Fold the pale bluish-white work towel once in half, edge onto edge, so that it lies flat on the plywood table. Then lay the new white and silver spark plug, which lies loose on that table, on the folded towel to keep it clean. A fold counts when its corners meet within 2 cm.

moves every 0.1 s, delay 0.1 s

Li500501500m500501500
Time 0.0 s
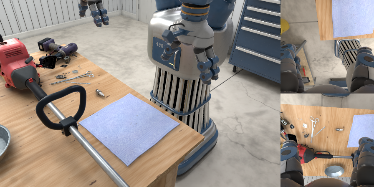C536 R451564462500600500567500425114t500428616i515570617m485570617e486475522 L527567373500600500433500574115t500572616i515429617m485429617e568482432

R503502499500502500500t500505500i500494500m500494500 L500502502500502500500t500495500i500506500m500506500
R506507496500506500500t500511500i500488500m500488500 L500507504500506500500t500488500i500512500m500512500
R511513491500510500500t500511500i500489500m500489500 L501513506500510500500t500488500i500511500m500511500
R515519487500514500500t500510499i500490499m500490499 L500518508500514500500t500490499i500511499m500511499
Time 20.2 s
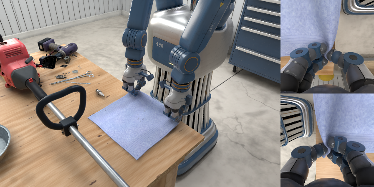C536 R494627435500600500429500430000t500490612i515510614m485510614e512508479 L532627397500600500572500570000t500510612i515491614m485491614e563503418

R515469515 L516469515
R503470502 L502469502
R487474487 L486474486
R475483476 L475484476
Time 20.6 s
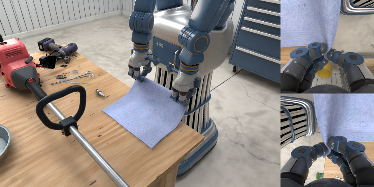C536 R497614438500600499429500430000t500490612i515510614m485510614e514499483 L535613400500600499572500570000t500510612i515491614m485491614e569493422

R472492473 L472492474
R478497478 L478497478
R485499485 L485499485i500505497
R493500493 L493500493
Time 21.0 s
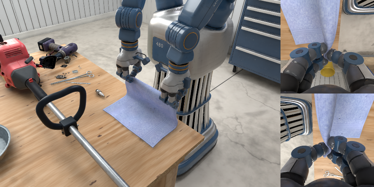C536 R487610428500600500429500430000t500490612i515510614m485510614e509505481 L524610390500600500572499570000t500510612i515491614m485491614e565499420

hold
Lt500493496
hold
R500499500
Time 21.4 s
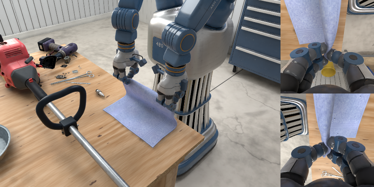C536 R486610427500600500429500430000t500490612i515510614m485510614e508505481 L523610389500600500572500570000t500510612i516491614m485491614e565499420

Li499506497
Lt500493495m500506496
hold
R500500499 L499500499m500507496
R496504495 L495504495
R490510491 L491510491
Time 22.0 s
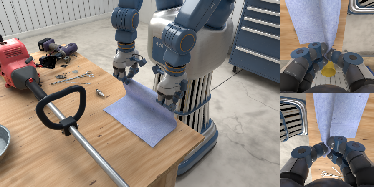C536 R485611426500600500429500430000t500490612i515510614m485510614e508507480 L522611388500600500572500570000t500510612i516491614m485491614e564500419

R486516487500499501500 L487516487500499500500
R483519484 L484519485
R485520486 L486520486
R489520489 L489520489
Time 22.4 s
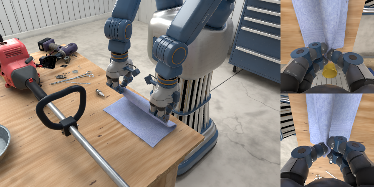C536 R478619420499600500429500429000t500490612i515510614m485510614e504519477 L516619381500600500571499570000t500510612i516492614m485491614e559511416

R491520491 L491520491
R493520492 L492520493
R494518493 L494518494
R495513495 L496513495
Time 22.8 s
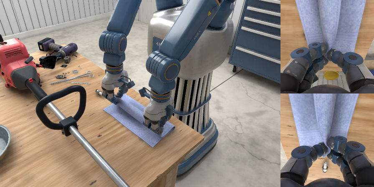C536 R475628416499600500429500429000t500490612i515510614m485510614e501532476 L512628378500600500571500570000t500510612i516492614m485491614e555521414

R497506498 L498506498
hold
hold
R500500500 L500500500
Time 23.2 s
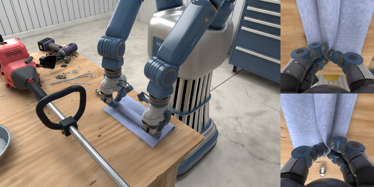C536 R474630415499600500429499429000t500490612i515510614m485510614e501535476 L512630377500600500571500570000t500510612i516492614m485491614e555523414

hold
Rt500505496i500497498m500497498 Lt500495496i500504497m500504497
Rt500495500i500505501m500505501 Lt500504500i500495501m500495500
Rt500485503i500514503m500514503 Lt500515503i499485503m500485503
Rt500482504i500517504m500517504 Lt500518504i499482503m500482503
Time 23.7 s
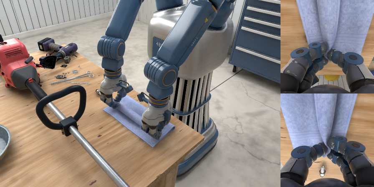C536 R474630415499600500429499429001t500488612i515512614m484512614e501535476 L512630377500600500571500570000t500512612i516490614m485490614e554523414

Rt500485504i500514503 Lt500515503i499484503m500485503
Rt500491502 Li500490501
Li500495501
hold
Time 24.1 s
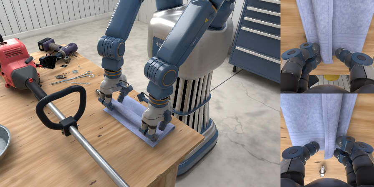C536 R474630415499600500429499429031t500472616i515526617m484526617e501535476 L512630377500600500571500570031t500528616i515474617m485474617e554523414

R501495500 L501495500
R501487501 L501486500
R500477501 L501476501
R499468501 L501467501e511477503
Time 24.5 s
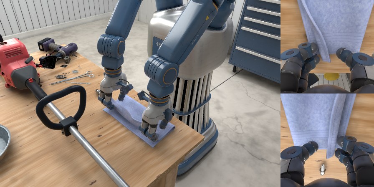C536 R474626415499600500429499429034t500471616i515528618m484527618e501530476 L512626377500600500571500570034t500529616i515473618m485473618e556518415

R495466507 L508463502
R487469516 L520464504500499500500
R481475522500500499500 L529468506
R478482526 L536472508
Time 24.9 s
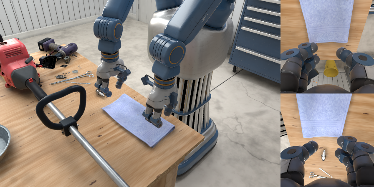C536 R470612420499600499429499429034t500471616i515528618m484527618e498516480 L518610378500600499571500571034t500529616i515473618m485473618e565504417

R480488523 L538476508
R485492516 L537478507
R491495509 L530482506
R497498504501500500500 L521487505
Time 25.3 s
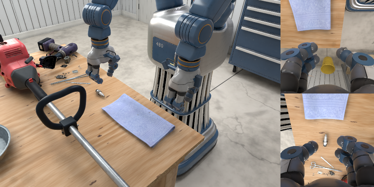C536 R462607429500600499429500429034t500471616i515528618m484527618e494509484 L534600382500600499571501571034t500529616i515473618m485473618e576492422

L512493503
R500500500 L505497501
L501499500
hold
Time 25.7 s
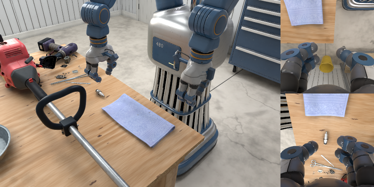C536 R462607429500600500429500429034t500471616i515528618m484527618e494510484 L538597383500600500571500571034t500529616i515473618m485473618e579490423

hold
Rt500498501i500502501m500502501
Rt500488504i500512503m500512503
Rt500472504i500525504m500526504
Rt500464500i500536500m500536500
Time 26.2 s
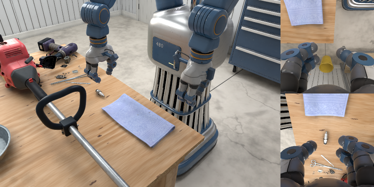C536 R462607429500600500429500429054t500460620i515537621m484537621e494510484 L538597383500600500571500571034t500529616i515473618m485473618e579490423

Rt500469496i500533497m500533497
hold
Rt500490496
hold
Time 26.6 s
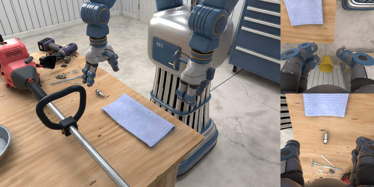C536 R462607429500600500429500429114t500431617i515568618m484568619e494510484 L538597383500600500571500571034t500529616i515473618m485473618e579490423

hold
R497507504500501500500t500503500i500496499m500496499
R494514508500503500500t500511500i500490499m500490499
R492520512499504500500t500512500i500489499m500490499
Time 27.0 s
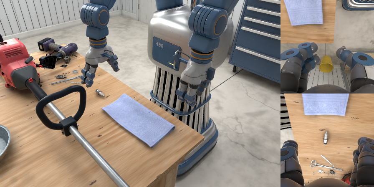C536 R460611431500600500427500431104t500435617i515563618m484562618e493511484 L538597383500600500571500571034t500529616i515473618m485473618e579490423

R491523513499505500500t500511499i500490499m500490499
R490524514500505500500t500510499i500489499m500489499
R490523513500504500500t500511500i500488500m500488500
R491519511500504500500t500512498i500488498m500488498
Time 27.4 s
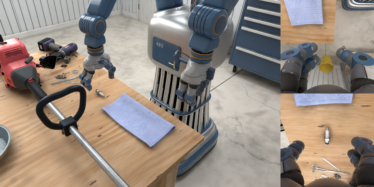C536 R456621437500600500423500436083t500446616i515552617m484552617e489516485 L538597383500600500571500571034t500529616i515473618m485473618e579490423

R494514508500503500500t500512496i500487495m500487495
R497507504t500512493i500487493m500487493
Rt500512493i500487494m500487494
Rt500512495i500488496m500488496
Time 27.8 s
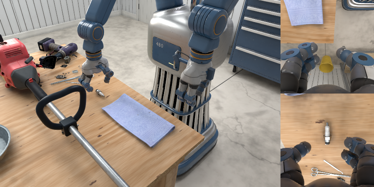C536 R454625439500600500421500438053t500461610i515537611m484537611e487518485 L538597383500600500571500571034t500529616i515473618m485473618e579490423

Rt500503500i500498500m500498500
Rt500503498i500497498m500497498
Rt500503499i500497499m500496499
Rt500504498m500497499
Rt500507497i500494498m500494498
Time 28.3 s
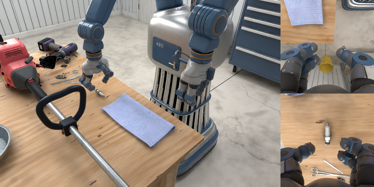C536 R454625439500600500421500438040t500467608i515531609m484530609e487518485 L538597383500600500571500571034t500529616i515473618m485473618e579490423

Rt500501500i500499500m500499500
R500502500500499500500t500501500i500499500m500498500
R500509500500497501500t500505499i500496499m500496499
R500515500500495501500t500499501i500500501m500500501
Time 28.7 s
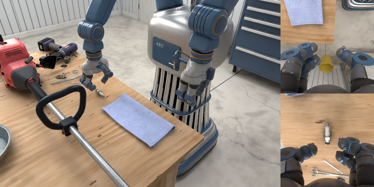C536 R454626438500600500422500437035t500470607i515528609m484528609e487519484 L538597383500600500571500571034t500529616i515473618m485473618e579490423

R500517500t500503499i500497499m500498499
R500516500500499500500t500499501i500501501m500501501
R500514500t500499501
R500511500
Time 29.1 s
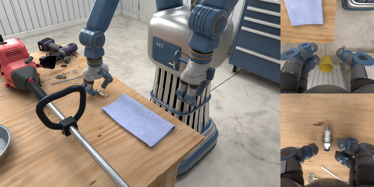C536 R454633438500600500425500434031t500472607i515526609m484526609e486525483 L538597383500600500571500571034t500529616i515473618m485473618e579490423

hold
hold
hold
R501500500
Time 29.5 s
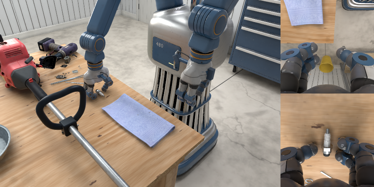C536 R454635438499600500425500434033t500471608i515527609m484527609e486526483 L538597383500600500571500571034t500529616i515473618m485473618e579490423

hold
R500501500
R500502501t500501500i500498500m500498500
Rt500505500i500495500m500495500
hold
Rt500504500i500495500m500495500
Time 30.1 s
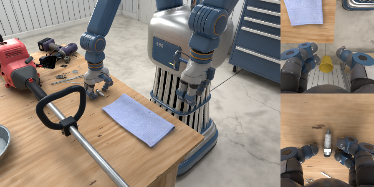C536 R454635438500600500425500434027t500474607i515524609m484524610e486527483 L538597383500600500571500571034t500529616i515473618m485473618e579490423

Rt500504501i500495500m500495500
Rt500504501i500495500m500495500
Rt500504501i500495500m500495500
Rt500505500i500495500m500495500
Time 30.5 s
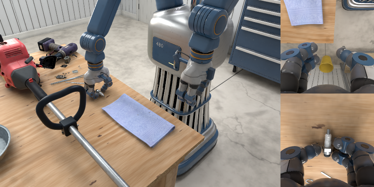C536 R454635438500600500425500434018t500479608i515519610m484519610e486527483 L538597383500600500571500571034t500529616i515473618m485473618e579490423

Rt500505500i500495500m500494500
Rt500499500m500494501
Rt500501499i500498498m501498498
R500503500t500504497i500497497m501497496
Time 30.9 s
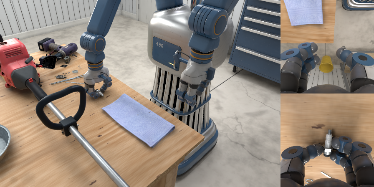C536 R454635438500600500425500434013t500480608i515516610m484515611e486527483 L538597383500600500571500571034t500529616i515473618m485473618e579490423

Rt500507495i500496496m501497495
Rt500506496i500496497
Rt500506497m500496498
hold
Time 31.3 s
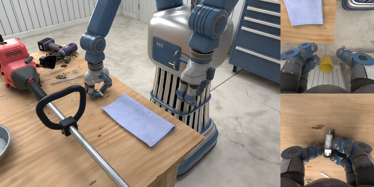C536 R454636438500600500425500434011t500481606i515516609m484515608e486527483 L538597383500600500571500571034t500529616i515473618m485473618e579490423

R500502500t500505498
hold
hold
hold
R500491500
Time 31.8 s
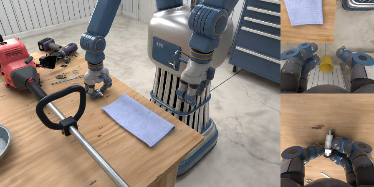C536 R454636438500600500425500434011t500482607i515516609m484515609e486527483 L538597383500600500571500571034t500529616i515473618m485473618e579490423

R500481500
R501472499
R506468495
R516474485500499500500
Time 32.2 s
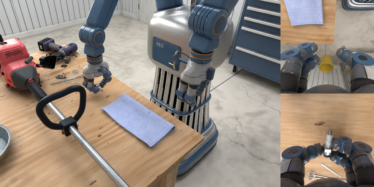C536 R455625437499600500425499434011t500481607i515516609m484515609e488518484 L538597383500600500571500571034t500529616i515473618m485473618e579490423

R527485474500498500500
R535494467500498500500
R538498464500498500500
R538499463500498500500
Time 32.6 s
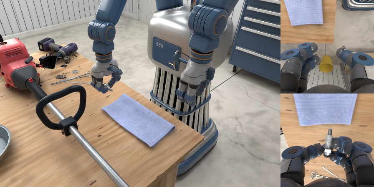C536 R469621423499600500427499432011t500481607i515516609m484515609e498520479 L538597383500600500571500571034t500529616i515473618m485473618e579490423

R537500463500498499500
R534505467500498499500
R528510473500498500500
R516515485
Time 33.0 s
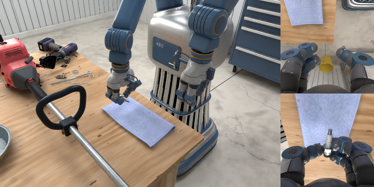C536 R484623409500600500429500430011t500481607i515516609m484515609e506534474 L538597383500600500571500571034t500529616i515473618m485473618e579490423

R505517495
R500511500
Rt500506497i499495498m501495497
hold
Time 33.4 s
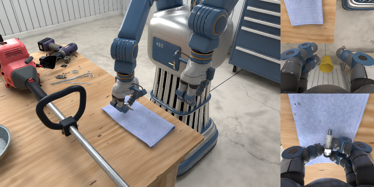C536 R485628408500600500429500429011t500482607i515516609m484515609e506540474 L538597383500600500571500571034t500529616i515473618m485473618e579490423

hold
R501505499
R502511499
R502514499
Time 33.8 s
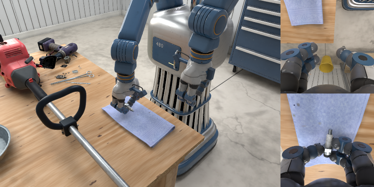C536 R486630407500600500429500429011t500482608i515516610m484515609e507543474 L538597383500600500571500571034t500529616i515473618m485473618e579490423

R501512499499500500500
hold
R500501500
Rt500506496i500494496
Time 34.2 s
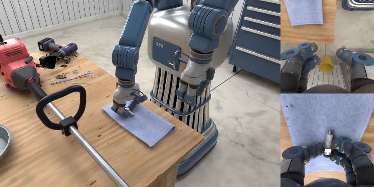C536 R486634407500600499429500429011t500482608i515516610m484515609e507546474 L538597383500600500571500571034t500529616i515473618m485473618e579490423

hold
hold
Rt500503497i500498498m501498498
Rt500497499i500504499m501505499
Rt500493500i500508500m500509500
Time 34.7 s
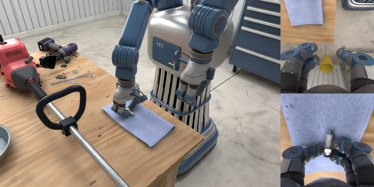C536 R486634407500600499429500429012t500481607i515516609m484515609e506546474 L538597383500600500571500571034t500529616i515473618m485473618e579490423

Rt500492500i500508500m500509500
Rt500494501
Rt500497501
Rm500501501
